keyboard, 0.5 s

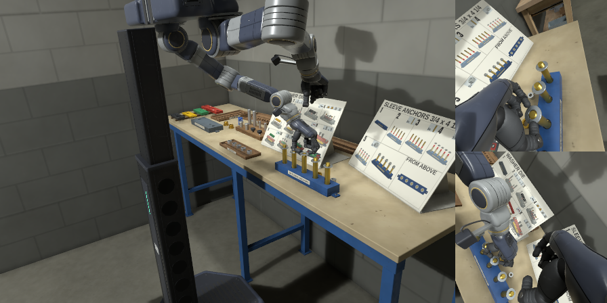R 265 280 1118, 0 100 0, 51 0 86, 22, tips 17 21 107, 17 73 108, 6 44 74, -10 40 66, -22 40 60. L 261 487 1181, -8 99 -12, -86 -1 52, 16, tips 17 -25 107, 17 -67 108, 6 -44 68, -10 -41 60, -22 -40 54. Base. Camera 595, -3 35 93, 100 8 0

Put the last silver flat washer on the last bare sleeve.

R> x1 L> f5 x1 thumb 0 1 1 index 0 -2 1
